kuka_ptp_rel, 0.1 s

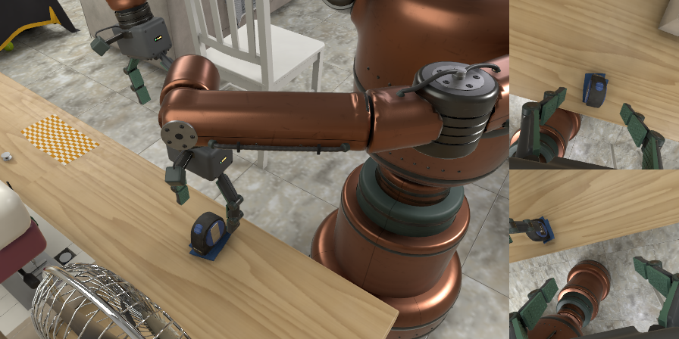R joints 40 100 -18 118 116 -86 36, 501 -419 922, 0 24 -97, 0 -97 -24, 138. L joints 107 3 -75 37 -86 90 -122, 619 -213 851, 0 0 -100, 5 -100 0, 106. Torso joints 256. Camera 971 173 1466, -56 -43 -71, -61 80 -1

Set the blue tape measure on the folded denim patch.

R: PTP_REL {A1 -0.06, A2 0.07, A3 0.01, A4 -0.01, A5 0.04, A6 0.06, A7 -0.06}
L: PTP_REL {A1 0.10, A2 2.11, A3 0.30, A4 3.76, A5 0.27, A6 0.56, A7 1.80}
L: GRIP(137.5)
